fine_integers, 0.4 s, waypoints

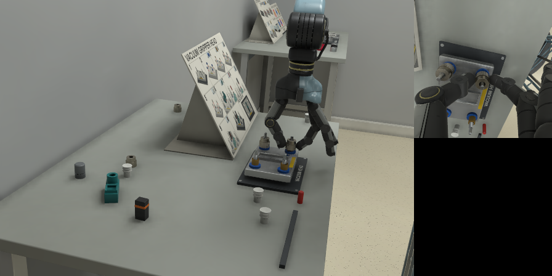R 296 23 66, 0 0 -100, -95 -30 0, 24, tips 0 -26 176, 30 109 170, 0 21 178, -30 95 177. Base. Camera 49 1141 488, 37 -86 -35, -91 -41 5
29606,2252,6582,-25267,18591,-33,2366,0,-2578,17553,3034,10873,16983,0,2117,17804,-3034,9470,17652,0,0,0

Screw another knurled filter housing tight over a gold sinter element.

29654,2304,6637,-29728,9999,-53,2610,0,-2686,17554,3034,10849,17018,0,2244,17776,-3034,9432,17670,8,1,0
